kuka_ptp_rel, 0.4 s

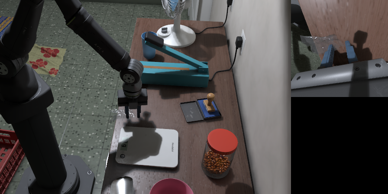R joints -36 39 97 0 44 71, 425 290 833, 0 0 -100, 58 82 -1, 33. Camera 1104 -221 1759, -55 46 -70, 64 77 0

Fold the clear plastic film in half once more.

PTP_REL {A1 0.19, A2 -0.44, A3 0.85, A4 0.00, A5 -0.41, A6 -0.19}
GRIP(33.1)
